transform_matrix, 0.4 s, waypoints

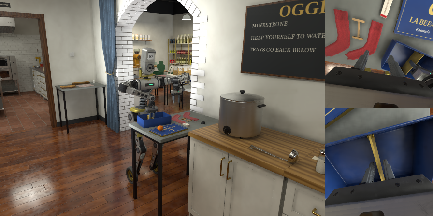R 373 -160 59, 0 0 -100, -17 -99 0, 25. L 454 83 213, 0 -1 -100, 0 -100 1, 55. Base. Camera 2167 -1401 743, -77 59 -25, 61 79 0
right matrix: 0.985 -0.173 0.001 0.373 -0.173 -0.985 -0.002 -0.160 0.001 0.001 -1.000 0.059; gripper: 0.025
left matrix: 1.000 -0.004 -0.002 0.454 -0.004 -1.000 -0.006 0.083 -0.002 0.006 -1.000 0.213; gripper: 0.055
base: 0.000 0.000 0.000

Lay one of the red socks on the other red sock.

right matrix: 0.960 -0.281 -0.006 0.378 -0.281 -0.960 0.001 -0.169 -0.006 0.001 -1.000 0.117
